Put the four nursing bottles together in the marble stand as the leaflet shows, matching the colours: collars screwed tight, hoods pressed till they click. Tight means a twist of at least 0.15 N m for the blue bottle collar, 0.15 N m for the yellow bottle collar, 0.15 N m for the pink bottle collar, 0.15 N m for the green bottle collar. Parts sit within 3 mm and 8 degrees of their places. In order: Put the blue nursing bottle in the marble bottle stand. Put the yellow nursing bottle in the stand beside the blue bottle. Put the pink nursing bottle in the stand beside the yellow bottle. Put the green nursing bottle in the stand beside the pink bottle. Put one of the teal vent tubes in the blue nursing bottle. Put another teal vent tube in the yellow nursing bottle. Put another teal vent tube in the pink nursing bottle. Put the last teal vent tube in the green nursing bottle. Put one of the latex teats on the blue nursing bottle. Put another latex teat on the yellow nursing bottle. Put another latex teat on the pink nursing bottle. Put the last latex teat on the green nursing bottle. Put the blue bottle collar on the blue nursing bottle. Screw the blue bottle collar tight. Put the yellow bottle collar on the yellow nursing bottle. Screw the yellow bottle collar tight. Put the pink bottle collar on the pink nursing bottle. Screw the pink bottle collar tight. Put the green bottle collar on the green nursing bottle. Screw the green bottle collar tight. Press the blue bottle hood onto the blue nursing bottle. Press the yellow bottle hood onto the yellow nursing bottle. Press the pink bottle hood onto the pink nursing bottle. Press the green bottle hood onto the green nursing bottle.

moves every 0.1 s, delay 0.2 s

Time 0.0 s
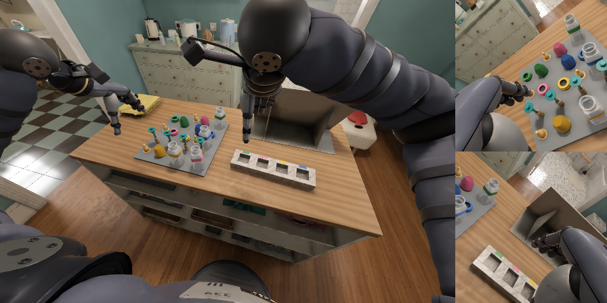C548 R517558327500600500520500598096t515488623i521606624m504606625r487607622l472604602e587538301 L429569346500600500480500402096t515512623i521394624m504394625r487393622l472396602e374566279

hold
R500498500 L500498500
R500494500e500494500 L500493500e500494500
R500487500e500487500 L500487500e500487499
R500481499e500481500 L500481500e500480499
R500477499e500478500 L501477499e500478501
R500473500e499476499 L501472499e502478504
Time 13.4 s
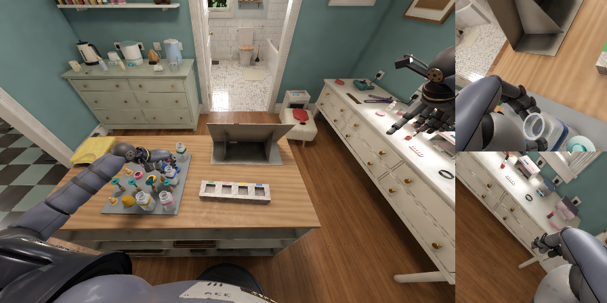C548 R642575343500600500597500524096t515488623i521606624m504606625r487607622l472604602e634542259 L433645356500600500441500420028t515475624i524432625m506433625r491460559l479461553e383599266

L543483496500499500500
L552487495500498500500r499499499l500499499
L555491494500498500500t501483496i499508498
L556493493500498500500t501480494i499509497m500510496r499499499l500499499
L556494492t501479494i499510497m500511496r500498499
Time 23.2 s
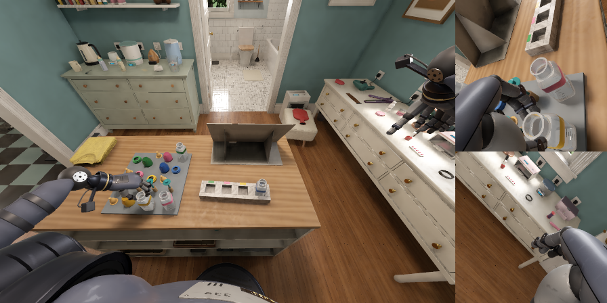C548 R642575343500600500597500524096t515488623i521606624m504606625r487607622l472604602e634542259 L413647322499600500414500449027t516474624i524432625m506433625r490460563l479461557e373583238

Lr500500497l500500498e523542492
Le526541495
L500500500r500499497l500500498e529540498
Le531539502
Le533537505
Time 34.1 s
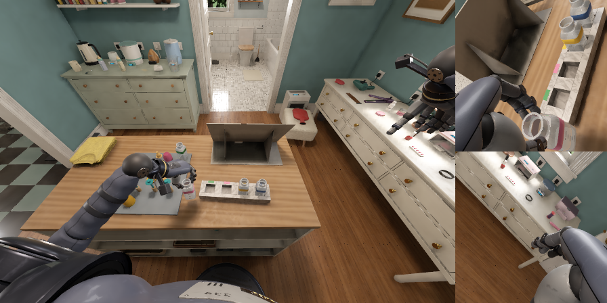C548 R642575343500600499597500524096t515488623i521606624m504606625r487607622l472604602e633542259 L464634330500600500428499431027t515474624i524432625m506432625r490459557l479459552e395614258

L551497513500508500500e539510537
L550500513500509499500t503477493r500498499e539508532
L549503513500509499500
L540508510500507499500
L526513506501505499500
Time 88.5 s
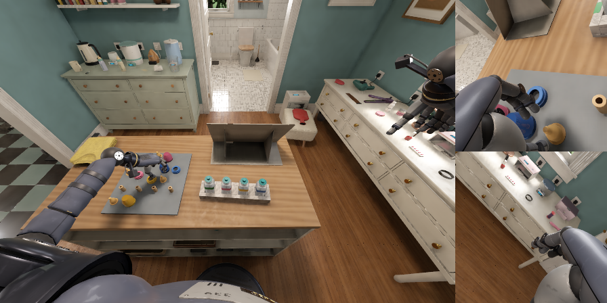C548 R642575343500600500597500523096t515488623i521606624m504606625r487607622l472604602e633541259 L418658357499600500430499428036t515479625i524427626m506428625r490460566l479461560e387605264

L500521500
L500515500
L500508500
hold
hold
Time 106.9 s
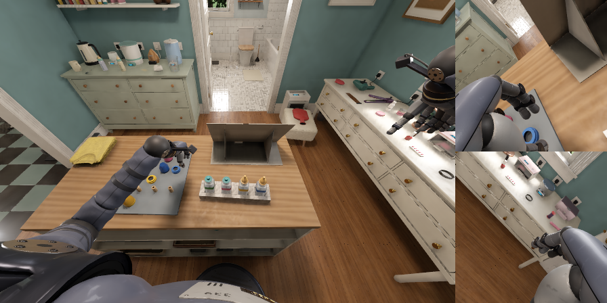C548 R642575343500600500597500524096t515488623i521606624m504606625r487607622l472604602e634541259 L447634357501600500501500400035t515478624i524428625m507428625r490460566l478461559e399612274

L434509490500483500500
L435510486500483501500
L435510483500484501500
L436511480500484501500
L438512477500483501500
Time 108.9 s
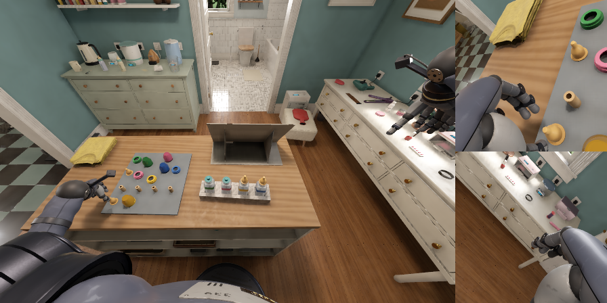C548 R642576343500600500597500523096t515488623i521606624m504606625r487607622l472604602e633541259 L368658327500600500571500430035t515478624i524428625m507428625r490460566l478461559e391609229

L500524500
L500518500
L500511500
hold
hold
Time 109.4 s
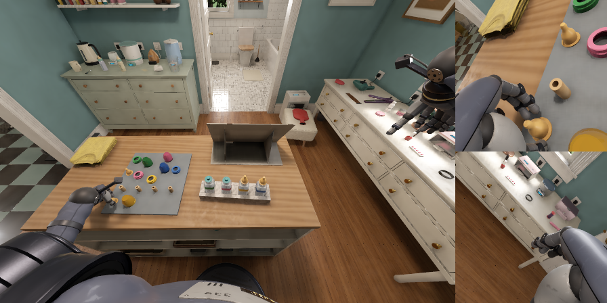C548 R642576343500600500597500524096t515488623i521606624m504606625r487607622l472604602e633541259 L368669327500600500571500430035t515478624i524428625m507428625r490460566l478461559e395612230

hold
L500500499t500496500i500505500m500505500
hold
L500500500t500496500i500505500m500505500
Lt500497500i500505500m500505500
Lt500497500i500505500m500505500
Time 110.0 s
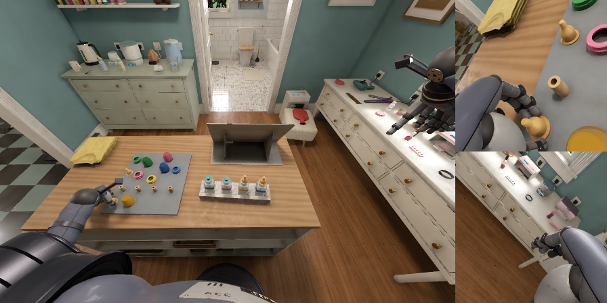C548 R642576343500600500597500524096t515488623i521606624m504606625r487607622l472604602e633541259 L368670327500600500571500430028t515475624i524432625m507432625r490460566l478461559e395613229

Lt500497500i500505500m500505500
Lt500496500i500505500m500505500
Lt500501500i500501500m500501500
L500500500499500500500t500496499i499502499m500502499l501500500
Lt500491498i499503499m499503498r500500497l501500498
Lt501487497i499505498m499504498
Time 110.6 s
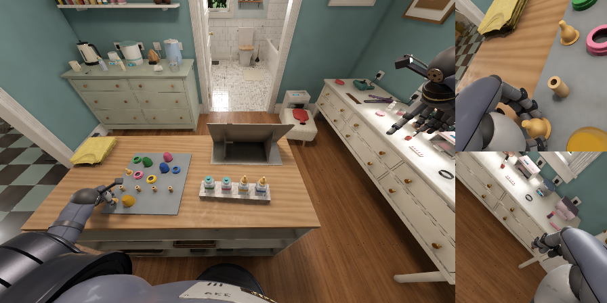C548 R642576343500600500597500524096t515488623i521606624m504606625r487607622l472604602e633541259 L368670327500600500571500430020t515473625i524438626m507438626r490460566l478461559e395613230

Lt501489497r500500497l501500497
Lt501489497i499506498m500506498r500500497
Lr500500497l501500498
Ll500500498
Lr500500497l500500498
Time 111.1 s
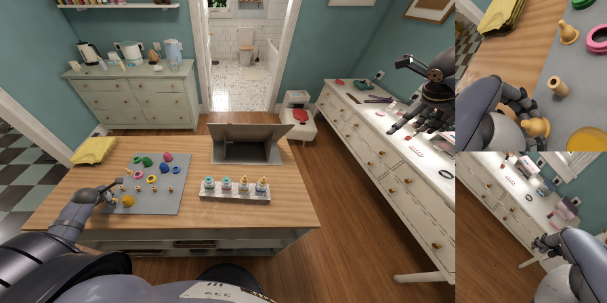C548 R642576343500600500597500524096t515488623i521606624m504606625r487607622l472604602e633541259 L368670327500600499571499430018t515471624i524438625m506438625r490460563l479461556e395613230

hold
L501494500500501500500r500499497l500499498
L503483502500503500500
L512473508500506500500e488489502
L525470517500510500500t500489497r500499498l500499498e487489509
L539472524500514500500e489493516
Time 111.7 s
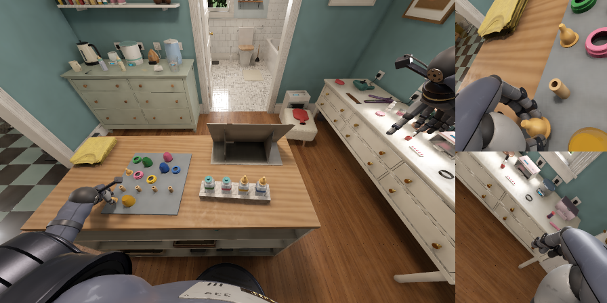C548 R642576343500600500597500524096t515488623i521606624m504606625r487607622l472604602e633541259 L369667327500600499570500428018t515471624i524438625m506438625r490459558l479460553e394612230

L550475527500516500500e492497521
L557478526500517500500r499498499e494499524
L560481523500517500500e497500526
L560483520500517499500
L561484517500517499500
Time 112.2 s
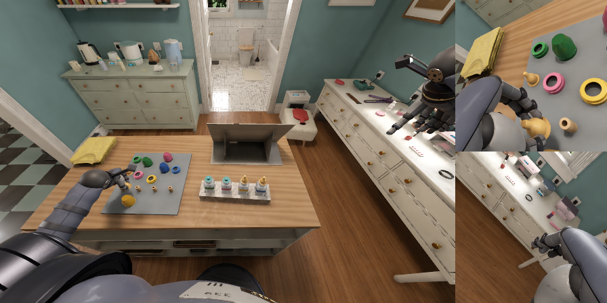C548 R642575343500600500597500523096t515488623i521606624m504606625r487607622l472604602e633541259 L391653339499600500550500413018t515471624i524438625m506438625r490458556l478459551e389608238

L562484514500517499500
L563485512500517500500
L564485509500516500500
L564486507500516499500
L564487504500517499500
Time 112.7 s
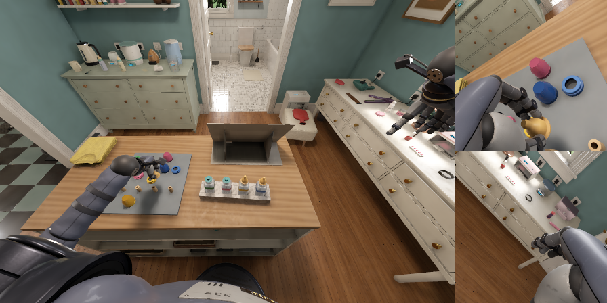C548 R642576343500600500597500523096t515488623i521606624m504606625r487607622l472604602e634541259 L424644348499600500520500402018t515471624i524438625m506438625r490457556l478459551e391611255

L565487501500517499500
L565488499500517499500
L565489496500517499500
L565490493500517499500
L565492490500517499500
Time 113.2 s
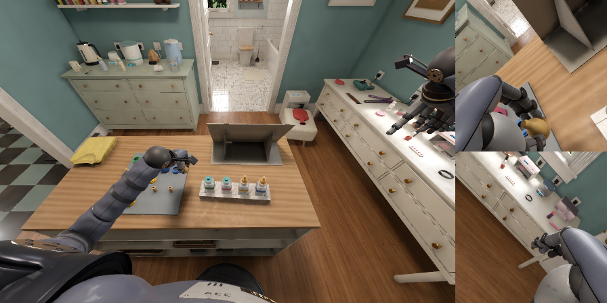C548 R642576343500600500597500523096t515488623i521606624m504606625r487607622l472604602e634541259 L459637350499600500489500401018t515471624i524438625m506438625r490457556l478459551e403616272

L562496486500516500500
L558500483500515500500
L546504484500513499500
L531509488500510499500
L516510492500506499500
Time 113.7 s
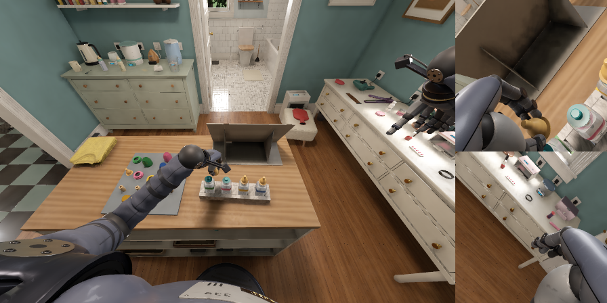C548 R642576343500600500597500523096t515488623i521606624m504606625r487607622l472604602e633541259 L493634344499600500460500408018t515471624i524438625m506438625r490457556l478459551e421621284

L506506497
hold
hold
hold
L500501499
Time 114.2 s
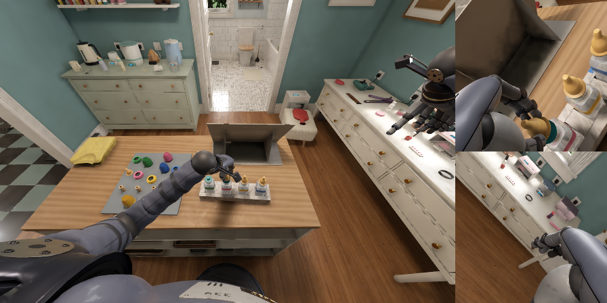C548 R642576343500600500597500524096t515488623i521606624m504606625r487607622l472604602e634541259 L502637340500600500451500413018t515471624i524438625m506438625r490457556l478459551e426623284

L499503499
L499505500
L500506501
L500506500
L500505499
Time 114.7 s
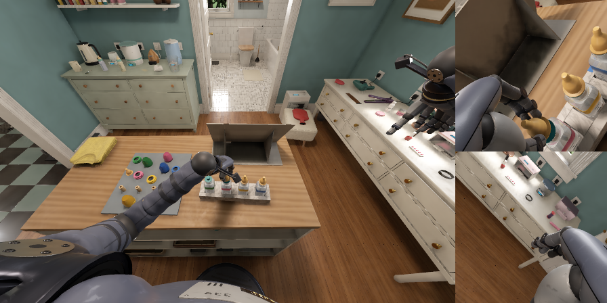C548 R642576343500600500597500524096t515488623i521606624m504606625r487607622l472604602e633541259 L502639340500600500451500413018t515471624i524438625m506438625r490457556l478459551e425623283

L500505500
L500505500
L500504500
hold
hold
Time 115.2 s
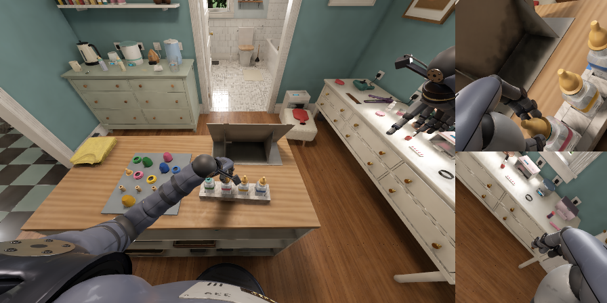C548 R642576343500600500597500524096t515488623i521606624m504606625r487607622l472604602e633541259 L502642340500600500451500413018t515471624i524438625m506438625r490457556l478459551e425624282

hold
Lt500495499i500503499m500503499
L500499500t501500500i500501500m500501500
Lt500502500i500498500m500498500
L500497500t500502500i500497500m500497500
L499487500t500503500i500496500m500496500
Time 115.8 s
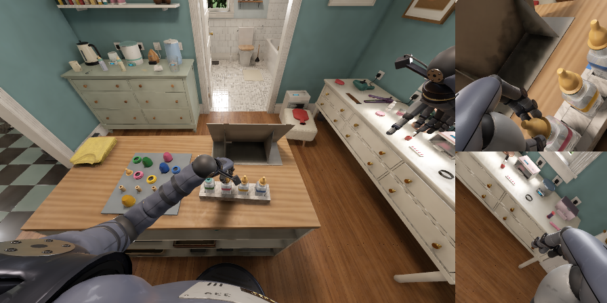C548 R642576343500600500597500524096t515488623i521606624m504606625r487607622l472604602e633541259 L502642340500600500451500413020t515473624i524438625m506438625r490457556l478459551e425624282

L498475500t500506500i500492500m500491500r500501502l500501501
L490469503500497500500t500504500r501503503l501502505
L479470506500494500500t500503500r500501505
L464478510500492500500i500498500r500501503l501502504
L452487513500491501500i500499500r500499505l500500504
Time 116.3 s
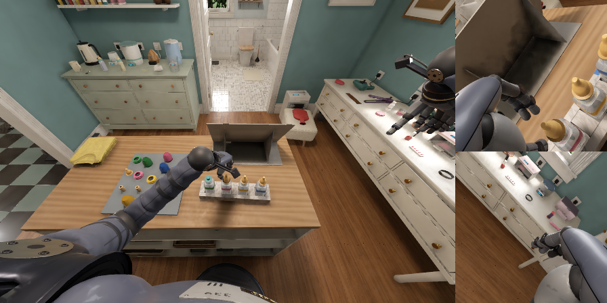C548 R642576343500600500597500523096t515488623i521606624m504606625r487607622l472604602e633541259 L499631341500600500454500411034t515478624i524429625m506429625r490459558l478460553e425622285

L446495514499491501500r500501505l500500504
L446499513500491500500r500501505
L446503513500491500500
L446505513500491500500
L446507513500491500500
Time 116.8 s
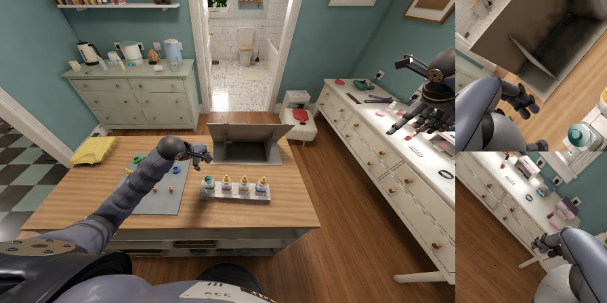C548 R642576343500600500597500524096t515488623i521606624m504606625r487607622l472604602e634541259 L473627348500600500469500405036t515479624i524428625m506428625r490460565l478461559e412617282

L447508512500491500500
L446509512500491501500
L446509512500491501500
L447509511500491500500
L447510511500491500500
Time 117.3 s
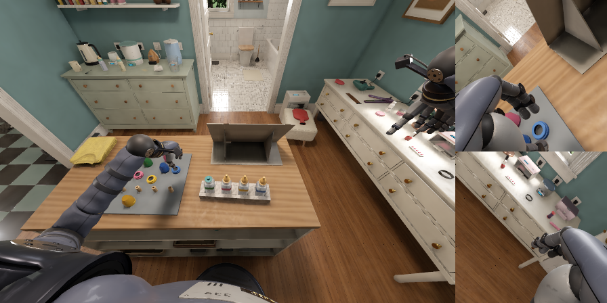C548 R642576343500600500597500524096t515488623i521606624m504606625r487607622l472604602e634541259 L444631355500600500485500401036t515479624i524428625m506428625r490460566l478461559e396611271

L446511511501491501500
L446512510501490501500
L447512510500490500500
L447512510500491500500
L447513509500491501500
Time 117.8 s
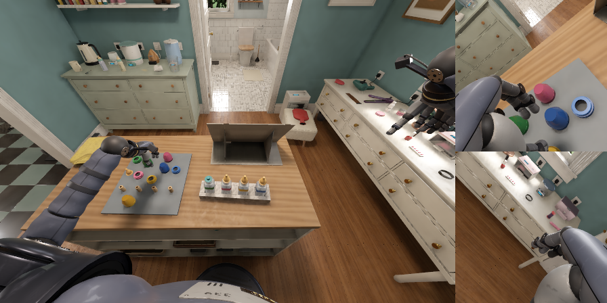C548 R642576343500600500597500524096t515488623i521606624m504606625r487607622l472604602e633541259 L415637361500600500503500400036t515479624i524428625m506428625r490460566l478461559e389607263

L447514509500491501500
L447515509500491500500
L448516508500491500500
L450519507501491501500
L455522506501491501500
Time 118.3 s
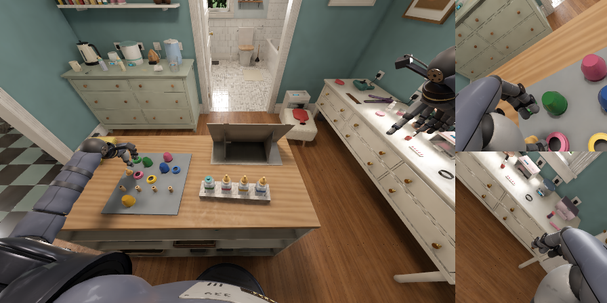C548 R642576343500600500597500524096t515488623i521606624m504606625r487607622l472604602e633541259 L386644366501600499519499402036t515479624i524428625m506428625r490460566l478461559e386604262

L469524504500493501500
L484522502500495501500
L494513501
hold
hold
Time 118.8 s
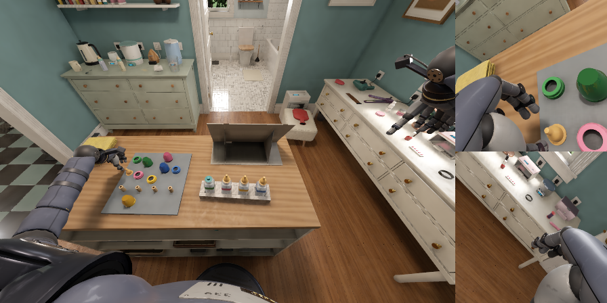C548 R642576343500600500597500524096t515488623i521606624m504606625r487607622l472604602e634541259 L369656368500600499531499405036t515479624i524428625m506428625r490460566l478461559e388605266

L501500500
L500502500
L500510500500499499500
L501518500
L501525500
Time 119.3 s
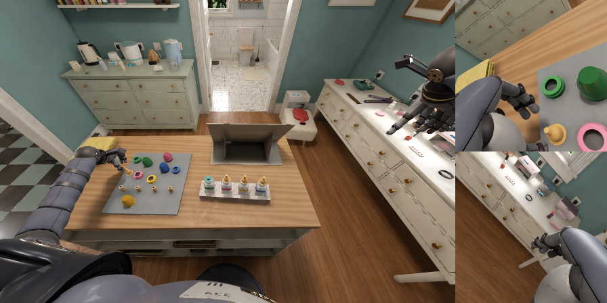C548 R642576343500600500597500523096t515488623i521606624m504606625r487607622l472604602e633541259 L368657368500600500532500405036t515479624i524428625m506428625r490460566l478461559e388605266

L500527499
L500523499
L500515500
L500508500
hold
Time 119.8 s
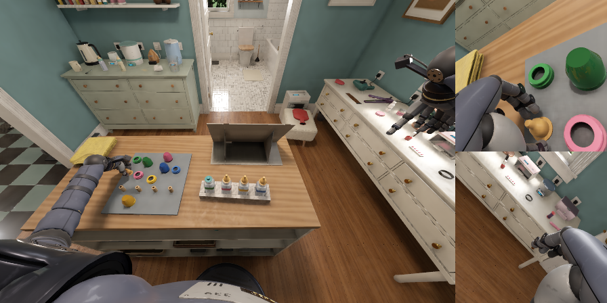C548 R642576343500600500597500524096t515488623i521606624m504606625r487607622l472604602e633541259 L369669368501600500532499405036t515479624i524428625m506428625r490460566l478461559e392609267

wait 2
Lt500495500i500505500m500505500
hold
Lm500505500
Lt500496500i500505500m500505500
Lt500497500i500505500m500505500
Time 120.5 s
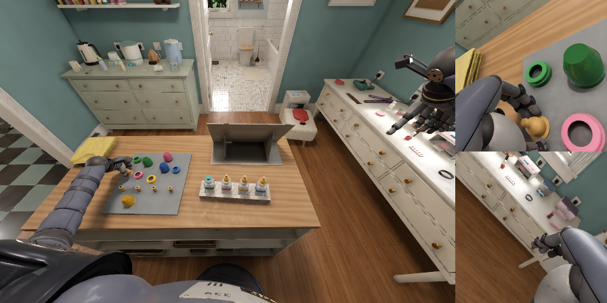C548 R642576343500600500597500524096t515488623i521606624m504606625r487607622l472604602e633541259 L369670368500600500532500405029t515475624i524431625m506431625r490460566l478461559e393609268

Lt500497500i500505500m500505500
Lt500496500i500505500m500505500
Lt499500500i500501500m500501500
Lt500495499i499502499m500502499r500500499
Lt501491498i499503499m500503498r500500497l501500497
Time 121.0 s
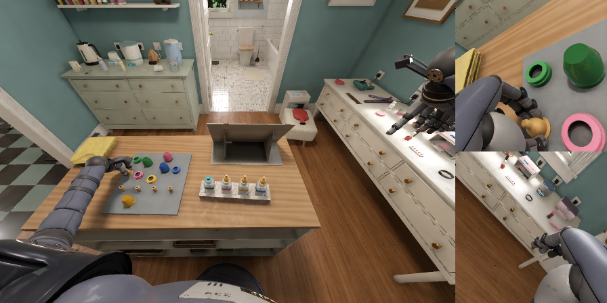C548 R642576343500600500597500524096t515488623i521606624m504606625r487607622l472604602e633541259 L369670368500600500532500405020t515472624i524437626m506437626r490460566l478461559e393609268

Lt501488497i499505499m500505498
Li499505499r500500497
Lt501488497i499507498m500506498r500500497l501500497
hold
Lr500500497
